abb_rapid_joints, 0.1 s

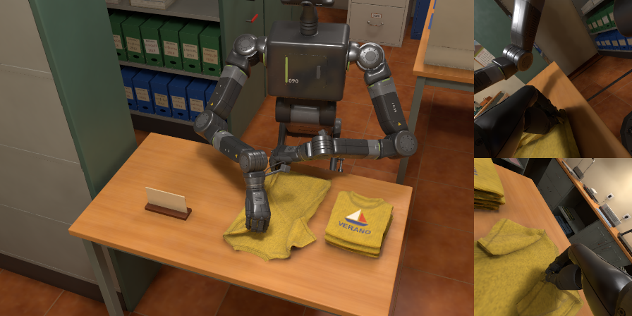R joints 59 18 -55 78 35 -69 24, 613 -68 35, 2 -6 -100, 93 37 0, 0, tips 16 41 125, 22 53 127, 4 48 125, -13 47 122, -28 49 110. L joints 38 27 -59 112 80 -59 -41, 298 -65 27, -7 -33 -94, 18 92 -34, 0, tips 12 -42 124, 22 -50 125, 2 -52 126, -13 -47 122, -27 -49 109. Torso joints 272. Base. Camera 1717 157 1260, -75 -20 -64, -22 98 -5
T_ROB_R: MoveAbsJ [59.0,18.2,-55.5,77.6,34.6,-69.1,24.2], vmax, fine, tool0;
T_ROB_R: g_MoveTo 0.0;
T_ROB_R: Set_thumb [16.1,41.4,125.2];
T_ROB_R: Set_index [22.3,53.2,126.5];
T_ROB_R: Set_middle [3.5,48.1,124.9];
T_ROB_R: Set_ring [-12.6,47.2,121.8];
T_ROB_R: Set_little [-27.7,49.5,109.6];
T_ROB_L: MoveAbsJ [38.4,27.0,-58.9,112.3,79.8,-59.0,-41.0], vmax, fine, tool0;
T_ROB_L: g_MoveTo 0.0;
T_ROB_L: Set_thumb [12.3,-41.9,123.9];
T_ROB_L: Set_index [21.6,-49.7,125.5];
T_ROB_L: Set_middle [2.1,-51.8,126.4];
T_ROB_L: Set_ring [-13.0,-46.8,121.9];
T_ROB_L: Set_little [-27.2,-48.7,109.0];
Set_torso [272.3];
Set_base [0.0,0.0,0.0];

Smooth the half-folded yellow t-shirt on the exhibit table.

T_ROB_R: MoveAbsJ [59.6,16.1,-55.8,75.6,33.5,-69.2,25.3], vmax, fine, tool0;
T_ROB_R: Set_thumb [21.6,88.4,95.3];
T_ROB_R: Set_index [17.7,23.7,110.8];
T_ROB_R: Set_middle [4.8,36.1,117.5];
T_ROB_R: Set_ring [-12.6,47.4,121.8];
T_ROB_R: Set_little [-27.6,49.4,109.6];
T_ROB_L: Set_thumb [21.5,-84.1,96.5];
T_ROB_L: Set_index [17.8,-23.4,110.9];
T_ROB_L: Set_middle [5.7,-36.7,117.8];
T_ROB_L: Set_ring [-13.0,-47.3,121.8];
T_ROB_L: Set_little [-27.1,-49.5,109.0];
